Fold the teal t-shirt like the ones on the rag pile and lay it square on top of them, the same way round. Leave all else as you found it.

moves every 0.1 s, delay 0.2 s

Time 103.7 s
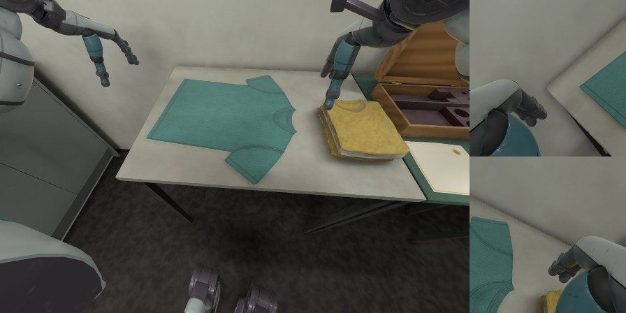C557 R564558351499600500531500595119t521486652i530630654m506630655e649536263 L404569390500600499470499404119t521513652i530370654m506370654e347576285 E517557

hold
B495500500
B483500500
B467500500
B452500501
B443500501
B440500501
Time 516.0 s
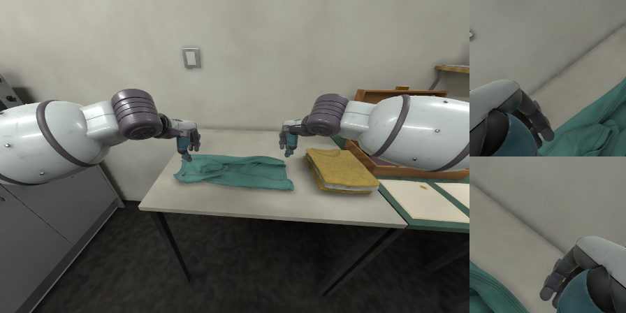C535 R554581389500598518494482598024t521535653i530579655m506579655e648534281 L462576373503598519478519404034t522469653i530415654m506415654e352547287 E503535

R498502505497485499500t500507499i500494499m500497499e501496499 L493500511498514501500
R499502506497484499500t500501500i500499500m500499500e499495501 L493500511498515501500
R498503506497483500500t500503499i500498499m500499499 L492500511498515501500
R499504505497482500500t500498501i500503501m500501501 L492500512498515501500
R499505505497482499500i500502500m500501500 L493500512497516501500
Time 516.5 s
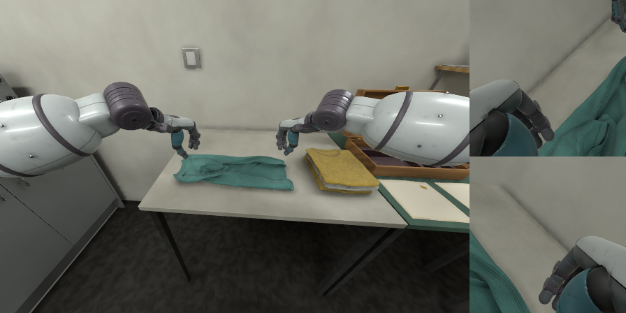C535 R553581392498599514469486594014t522541652i530574654m506576654e648533281 L459576378505599514456515411034t522469653i530415654m506415654e350546284 E503535

R499504506497482499500 L493500512497516500500
R499504506496482500500i500501500 L493500512497516500500
R499503506497482500500 L492501513497516501500e506498509
R499504505498483499500e492503510 L493500513498517502500
R499506504498484499500e491503511 L494500512499517502500
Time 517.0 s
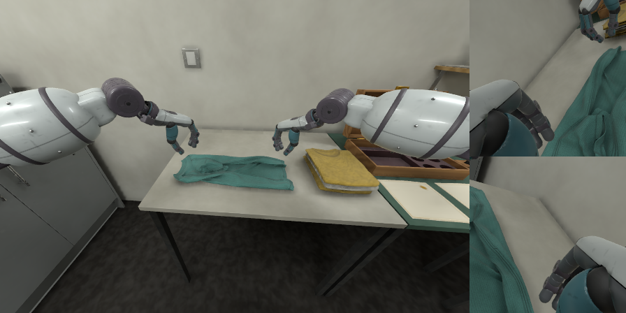C535 R552584394496600507441492580018t522539653i530577654m506577654e646534284 L455576384507599508433510427034t522469653i530415654m506415654e351546285 E503535

R500505504499485499500 L494501511499517502500
R499506503499485499500 L494502511499516502500
R499506503499486499500 L494503511499516502500
R499506503499486498500 L495504511499516502500
R499507503499487498500 L495504510499515502500
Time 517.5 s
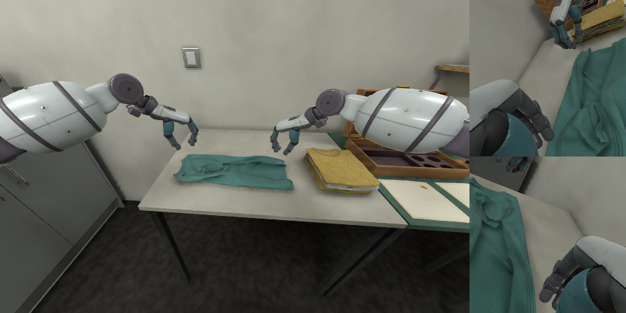C535 R552586396496600503420495560018t521539653i530577655m506577654e642537288 L452576389505600504414506449034t522469653i530415654m506415654e356546291 E503535

R499507503499487499500 L495505510499514502500
R500507503499488499500 L495505509499514502500
R499507502499488499500e490502509 L496505509499513502500
R499507502499489498500 L497504508499512502500
R500506502499490498500 L496504508500512502500
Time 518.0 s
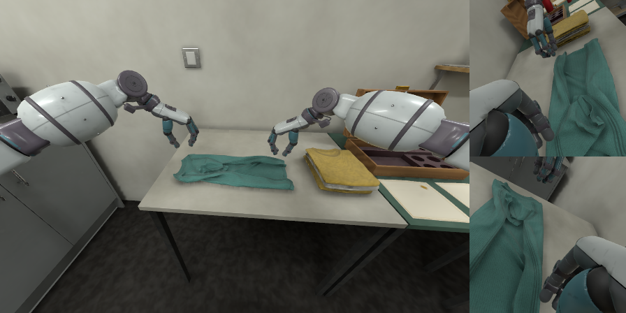C535 R552589397498600501408497540018t521539653i530577655m506577654e637541293 L449578394503600501404503474034t522469653i530415654m506415654e362548299 E503535

R499506501499491499500 L497504507500511502500
R500505501499492499500 L497503506499509502500e510496509
R500503501500495499500 L499502504499506501500
R500501500500498500500
hold
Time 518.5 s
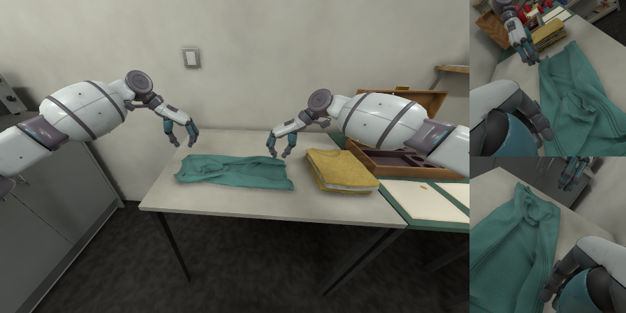C535 R551593398500600500403500524018t521539653i530577655m506577654e633542298 L447580398501600500400501494034t522469653i530415654m506415654e369549305 E503535

L500500499
hold
R500502500
R499505500
R498509500
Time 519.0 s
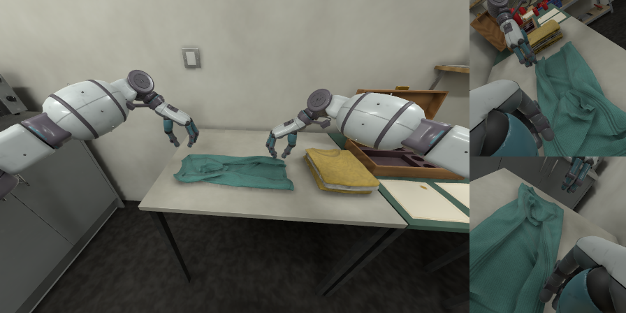C535 R551593398500600500402500522018t521539653i530577655m506577654e632543298 L447580398500600500400500496034t522469653i530415654m506415654e370548306 E503535

R497511499
R497511499
R498510499
R498507500
R499503500500500499500
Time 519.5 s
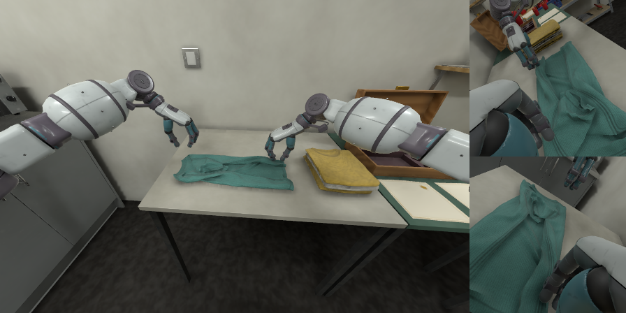C535 R550597398500600500402500522018t521539653i530577655m506577654e632545298 L447580398500600500400500496034t522469653i530415654m506415654e370548305 E503535

hold
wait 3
R500501500
hold
R500501500
R500501500
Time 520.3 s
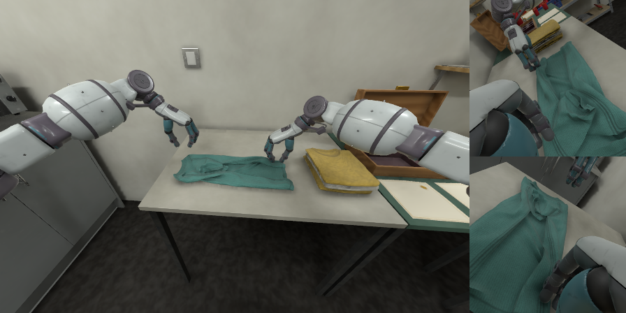C535 R550599398501600500402501522018t521539653i530577655m506577654e632545298 L447580398500600500400500496034t522469653i530415654m506415654e370548306 E503535

hold
R500501500
R500501500
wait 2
Rt500503500i500498500m500499500
Rt500506500i500495500m500495500
R500501500
Rt500506500i500495500m500495500
Rt500505500i500494500m500495500
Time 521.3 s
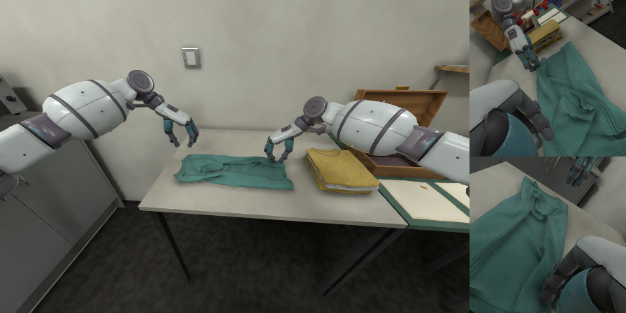C535 R550599398501600500402501522012t522542654i530575655m506575654e632546298 L447580398500600500400500496034t522469653i530415654m506415654e370548306 E503535

Rt500505500i500494500m500495500
R500501500t500506499i500494499m500495500
Rt500506499i500493499m500495500
Rt500506499i500493499m500495500
Rm500495500
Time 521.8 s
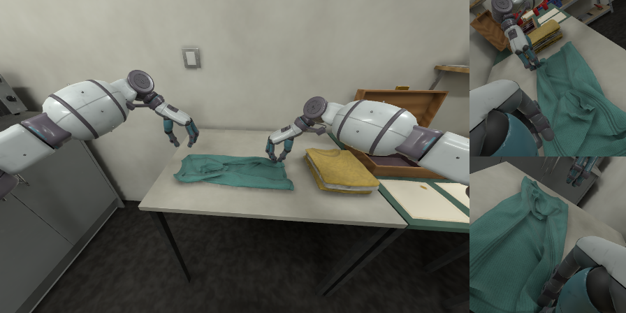C535 R550599398501600500402501522000t521548654i530568655m506567654e632546298 L447580398500600500400500496034t522469653i530415654m506415654e370548306 E503535

Rt501507498m500498499
Rt502519493i499486494m500495497
Rt504531487i498478490m501492495
Rt505534485i498475489m501491495
Rt505531486i496477490m501492496
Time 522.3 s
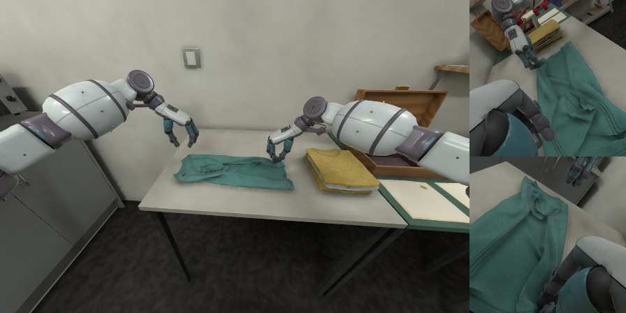C535 R550599398501600500402501522000t521549654i530567656m506562654e632546298 L447580398500600500400500496034t522469653i530415654m506415654e370548306 E503535

Rt504526488i494485493
Ri496482491
R500501500
hold
R500502500
hold
